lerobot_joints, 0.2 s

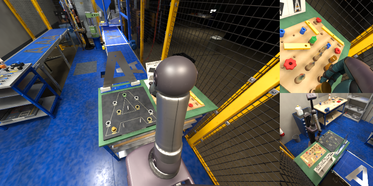R joints 4 19 -12 121 -53 39 111, 417 -195 145, 0 0 -100, 11 -99 0, 19, tips 14 29 124, 23 63 126, 5 63 125, -10 42 56, -22 41 51. Torso joints 721. Base. Camera 19 130 758, 66 -20 -72, -29 -96 0
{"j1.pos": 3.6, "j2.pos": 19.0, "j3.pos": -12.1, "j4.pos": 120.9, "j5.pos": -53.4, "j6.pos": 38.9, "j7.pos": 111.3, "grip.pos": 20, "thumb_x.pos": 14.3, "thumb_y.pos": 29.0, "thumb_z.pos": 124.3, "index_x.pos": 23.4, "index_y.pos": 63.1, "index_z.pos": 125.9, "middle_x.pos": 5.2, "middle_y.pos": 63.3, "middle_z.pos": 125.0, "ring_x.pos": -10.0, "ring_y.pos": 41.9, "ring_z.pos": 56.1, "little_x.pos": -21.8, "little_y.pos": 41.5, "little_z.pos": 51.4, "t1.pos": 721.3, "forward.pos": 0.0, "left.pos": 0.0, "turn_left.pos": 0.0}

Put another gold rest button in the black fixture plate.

{"j1.pos": -3.4, "j2.pos": 17.4, "j3.pos": -8.3, "j4.pos": 122.8, "j5.pos": -55.4, "j6.pos": 39.9, "j7.pos": 113.3, "grip.pos": 5, "thumb_x.pos": 18.5, "thumb_y.pos": 59.7, "thumb_z.pos": 112.4, "index_x.pos": 20.7, "index_y.pos": 45.2, "index_z.pos": 119.0, "middle_x.pos": 5.2, "middle_y.pos": 49.5, "middle_z.pos": 118.9, "ring_x.pos": -10.1, "ring_y.pos": 42.1, "ring_z.pos": 55.7, "little_x.pos": -21.4, "little_y.pos": 41.5, "little_z.pos": 51.5, "t1.pos": 721.4, "forward.pos": 0.1, "left.pos": 0.0, "turn_left.pos": 0.0}
